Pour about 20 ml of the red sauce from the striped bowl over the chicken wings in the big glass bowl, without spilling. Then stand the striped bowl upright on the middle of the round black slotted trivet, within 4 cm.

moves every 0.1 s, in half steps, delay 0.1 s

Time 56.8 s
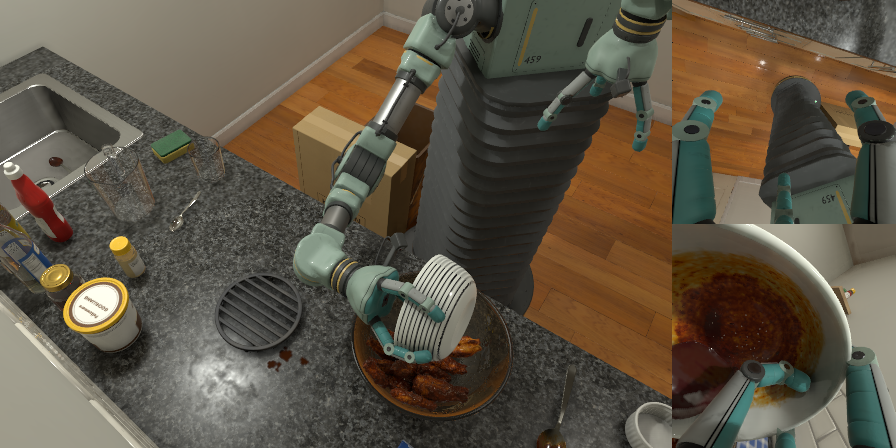C551 R532658330575480437435456438050t500520618i532520647m466524647e509681434 L603629409500600500401500486142t500582647i571459647m429459647e672581421

hold
R498492507498500494500
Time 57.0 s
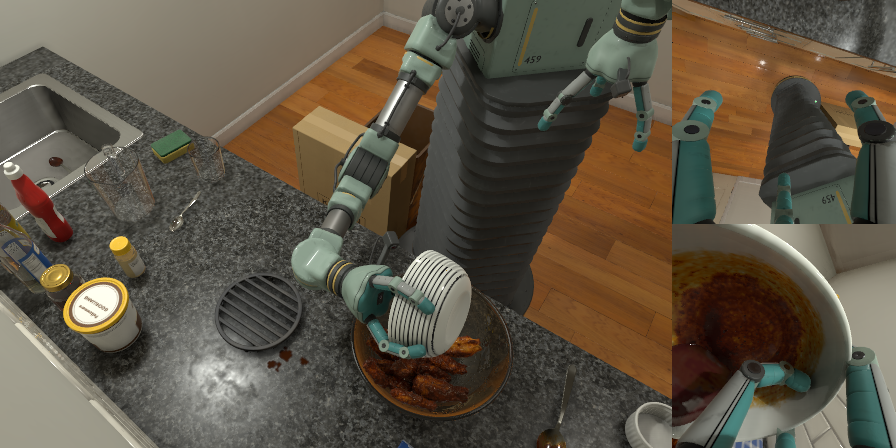C551 R530657331573471438432457441050t500520618i532520647m466524647e511682434 L603629409500600500401500486142t500582647i571459647m429459647e672581421

hold
hold
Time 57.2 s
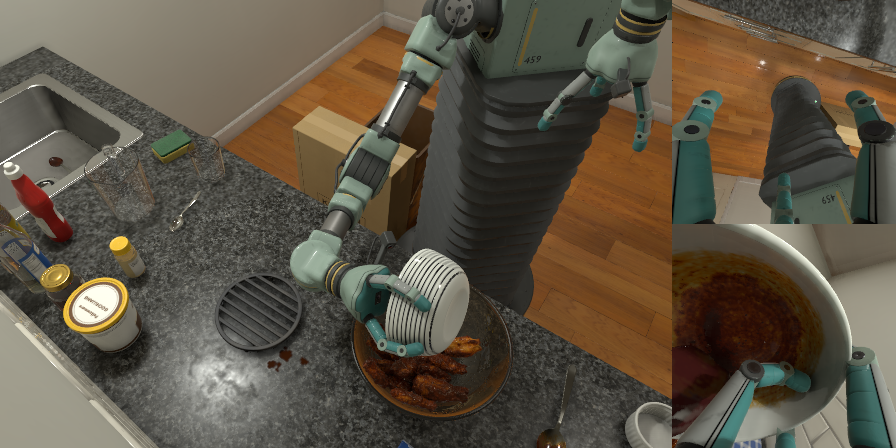C551 R529656332572468438431458441050t500521618i532520647m466524647e511682434 L603629409500600500401500486142t500582647i571459647m429459647e672581421

hold
hold
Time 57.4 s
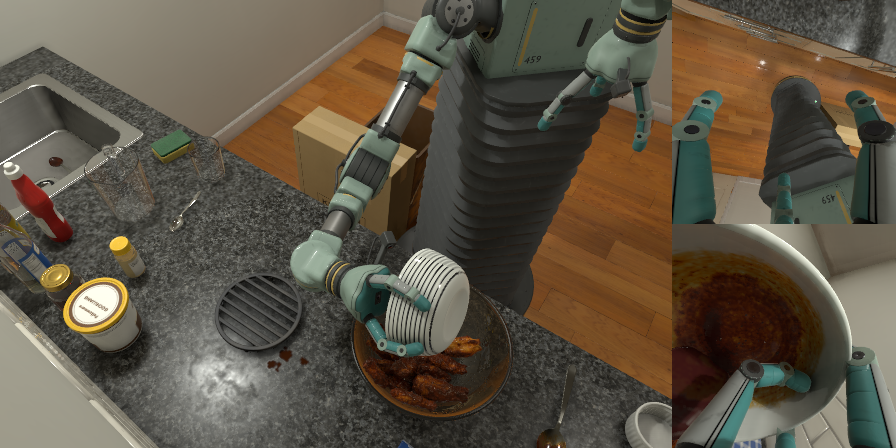C551 R529656332572468438431458441050t500521617i532520647m466524647e511682434 L603629409500600500401500486142t500582647i571459647m429459647e672581421

hold
R506494504
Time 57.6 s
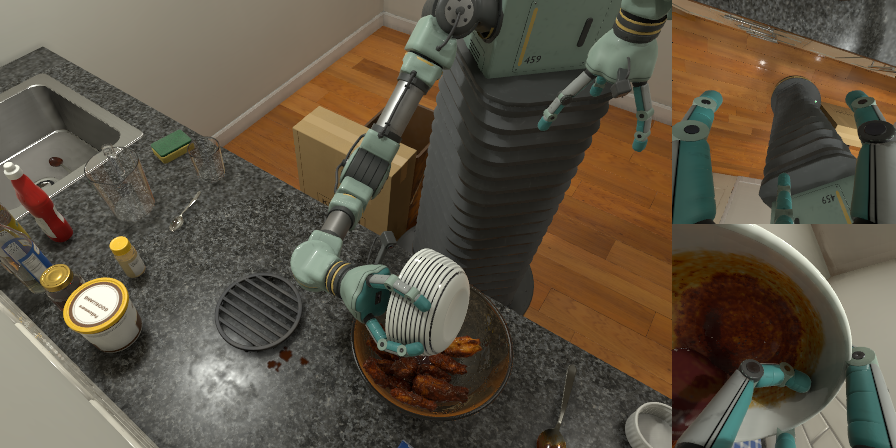C551 R529656332572468438431458441050t500521617i532520647m466524647e511683435 L603629409500600500401500486142t500582647i571459647m429459647e672581421

hold
hold
